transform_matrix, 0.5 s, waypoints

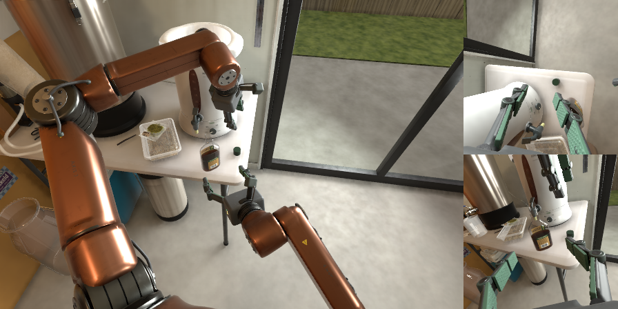R 442 450 112, 21 91 -35, 97 -23 0, 108. L 575 571 206, 35 22 -91, -76 -50 -42, 60. Camera 188 63 766, 38 52 -76, 81 -59 0
right matrix: 0.081 0.974 0.213 0.442 0.338 -0.228 0.913 0.450 0.938 -0.002 -0.348 0.112; gripper: 0.108
left matrix: 0.546 -0.760 0.351 0.575 -0.838 -0.498 0.224 0.571 0.004 -0.416 -0.909 0.206; gripper: 0.060

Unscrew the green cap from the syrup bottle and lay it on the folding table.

done
